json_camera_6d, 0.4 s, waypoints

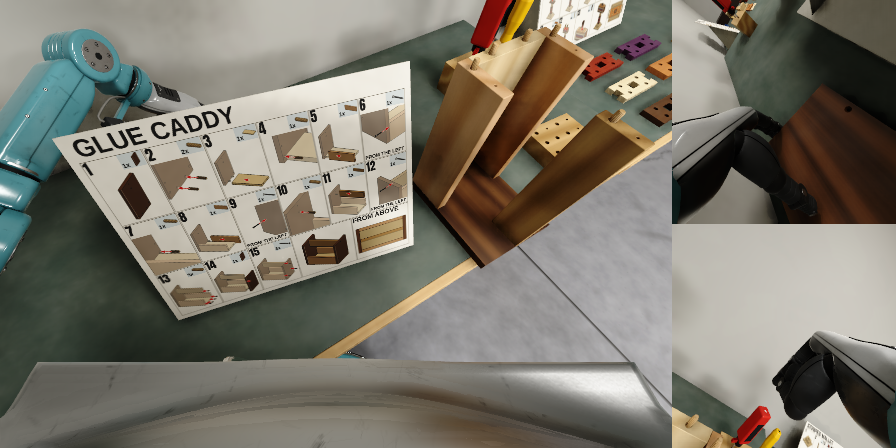R 299 -326 305, -27 -16 95, -32 -92 -24, 0, tips 21 44 80, 18 46 124, 6 44 74. L -314 -180 628, -23 44 87, -84 36 -41, 96, tips 15 12 123, 21 -107 124, 4 -107 125. Base. Head 0 62. Camera 1299, 0 -47 -88
{"right": {"position": [0.299, -0.326, 0.305], "rotation": [-0.907, 0.371, -0.197, -0.321, -0.915, -0.243], "gripper": 0.000, "thumb": [0.021, 0.044, 0.080], "index": [0.018, 0.046, 0.124], "middle": [0.006, 0.044, 0.074]}, "left": {"position": [-0.314, -0.180, 0.628], "rotation": [0.494, 0.823, -0.281, -0.838, 0.365, -0.406], "gripper": 0.096, "thumb": [0.015, 0.012, 0.123], "index": [0.021, -0.107, 0.124], "middle": [0.004, -0.107, 0.125]}, "base": [0.000, 0.000, 0.000], "head": [0.000, 1.084]}

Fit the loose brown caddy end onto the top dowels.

{"right": {"position": [0.299, -0.326, 0.305], "rotation": [-0.908, 0.371, -0.197, -0.321, -0.915, -0.243], "gripper": 0.000, "thumb": [0.021, 0.045, 0.080], "index": [0.018, 0.048, 0.124], "middle": [0.006, 0.044, 0.074]}, "left": {"position": [-0.336, -0.158, 0.617], "rotation": [0.496, 0.811, -0.311, -0.841, 0.359, -0.405], "gripper": 0.096, "thumb": [0.015, 0.012, 0.123], "index": [0.021, -0.105, 0.124], "middle": [0.004, -0.106, 0.125]}, "base": [0.000, 0.000, 0.000], "head": [0.001, 1.083]}
